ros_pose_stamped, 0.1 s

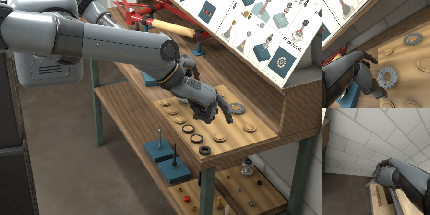R 378 -389 363, 9 -3 -100, 94 -34 9, 0, tips 35 77 95, 30 110 121, 6 40 65, -13 38 60. L 517 251 66, -1 -1 -100, -84 -55 1, 58, tips 16 4 123, 28 -97 125, 6 -44 75, -13 -40 67. Base. Camera 53 -1368 1094, 19 81 -56, 97 -22 0
right_pose: {position: {x: 0.3780, y: -0.3886, z: 0.3632}, orientation: {x: 0.817, y: 0.574, z: 0.027, w: 0.036}}
right_gripper: {position: 0.0000}
right_thumb: {thumb_x: 0.0347, thumb_y: 0.0767, thumb_z: 0.0945}
right_index: {index_x: 0.0295, index_y: 0.1101, index_z: 0.1206}
right_middle: {middle_x: 0.0056, middle_y: 0.0399, middle_z: 0.0646}
right_ring: {ring_x: -0.0130, ring_y: 0.0376, ring_z: 0.0596}
left_pose: {position: {x: 0.5165, y: 0.2509, z: 0.0661}, orientation: {x: 0.880, y: -0.476, z: -0.001, w: 0.007}}
left_gripper: {position: 0.0580}
left_thumb: {thumb_x: 0.0165, thumb_y: 0.0043, thumb_z: 0.1232}
left_index: {index_x: 0.0281, index_y: -0.0965, index_z: 0.1247}
left_middle: {middle_x: 0.0056, middle_y: -0.0439, middle_z: 0.0747}
left_ring: {ring_x: -0.0131, ring_y: -0.0403, ring_z: 0.0666}
base: {forward: 0.0000, left: 0.0000, turn_left: 0.000}

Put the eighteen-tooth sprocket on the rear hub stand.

right_pose: {position: {x: 0.3777, y: -0.3883, z: 0.3632}, orientation: {x: 0.817, y: 0.574, z: 0.027, w: 0.036}}
right_thumb: {thumb_x: 0.0348, thumb_y: 0.0767, thumb_z: 0.0945}
right_index: {index_x: 0.0294, index_y: 0.1095, index_z: 0.1203}
right_middle: {middle_x: 0.0056, middle_y: 0.0399, middle_z: 0.0645}
right_ring: {ring_x: -0.0128, ring_y: 0.0376, ring_z: 0.0595}
left_pose: {position: {x: 0.5196, y: 0.2429, z: 0.0466}, orientation: {x: 0.894, y: -0.449, z: -0.004, w: 0.004}}
left_thumb: {thumb_x: 0.0166, thumb_y: 0.0044, thumb_z: 0.1232}
left_index: {index_x: 0.0275, index_y: -0.0966, index_z: 0.1247}
left_middle: {middle_x: 0.0056, middle_y: -0.0438, middle_z: 0.0741}
left_ring: {ring_x: -0.0132, ring_y: -0.0406, ring_z: 0.0666}
